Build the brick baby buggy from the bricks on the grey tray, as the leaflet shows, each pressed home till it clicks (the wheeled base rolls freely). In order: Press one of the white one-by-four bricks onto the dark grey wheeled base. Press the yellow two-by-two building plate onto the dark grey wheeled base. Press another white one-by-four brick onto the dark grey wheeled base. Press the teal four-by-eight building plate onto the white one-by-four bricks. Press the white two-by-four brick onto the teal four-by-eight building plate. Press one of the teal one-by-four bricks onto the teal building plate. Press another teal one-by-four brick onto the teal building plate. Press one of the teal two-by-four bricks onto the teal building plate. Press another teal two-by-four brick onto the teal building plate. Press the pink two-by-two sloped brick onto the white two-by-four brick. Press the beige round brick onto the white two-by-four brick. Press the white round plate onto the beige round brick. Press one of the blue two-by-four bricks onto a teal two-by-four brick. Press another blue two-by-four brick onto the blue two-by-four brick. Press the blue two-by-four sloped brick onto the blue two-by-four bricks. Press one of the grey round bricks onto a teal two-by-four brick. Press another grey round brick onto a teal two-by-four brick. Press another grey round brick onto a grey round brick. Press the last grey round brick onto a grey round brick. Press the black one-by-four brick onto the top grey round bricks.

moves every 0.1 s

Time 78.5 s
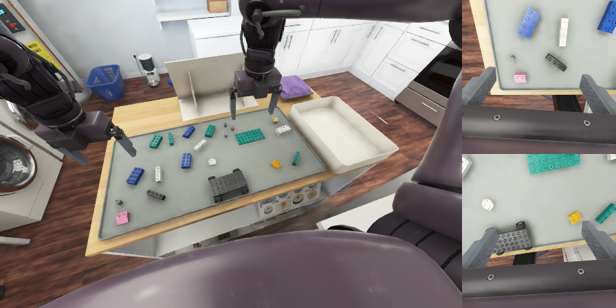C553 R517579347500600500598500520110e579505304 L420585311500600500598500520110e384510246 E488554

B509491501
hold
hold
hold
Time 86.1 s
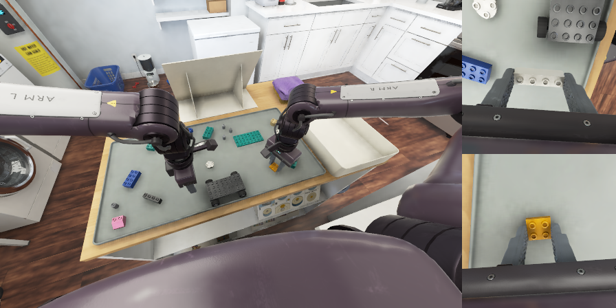C553 R544630330500600500437500578030e605532300 L467617308499600501530501405062e406520283 E488554

L542493489
L533498491500499499500e527498513
L520505494
L509509497500499500500
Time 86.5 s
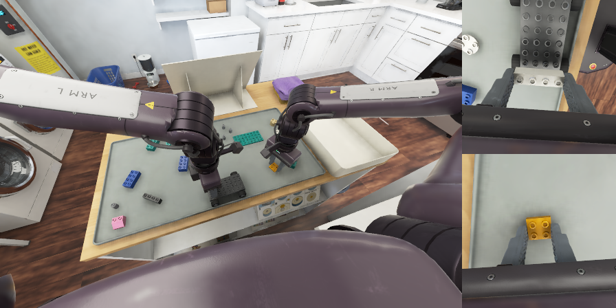C553 R544631330500600500437500578030e605532300 L485616304500600500532500405062e417520289 E488554

L503509498
L500505499
L499502499
hold
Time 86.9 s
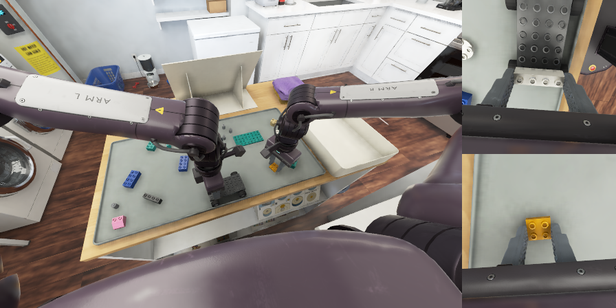C553 R544631330500600500437500578030e605532300 L486619304500600500532500405062e419522291 E488554

hold
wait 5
R499499499500500500470 L498502499
L498505499500499500500
L499505499
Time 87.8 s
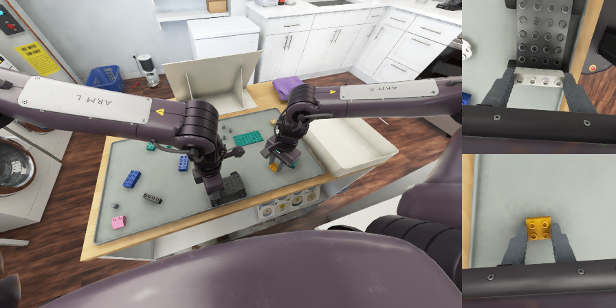C553 R544631330500600500437500578030e605532300 L486620304500600500533500406062e419522291 E488554

L499505499
hold
hold
hold
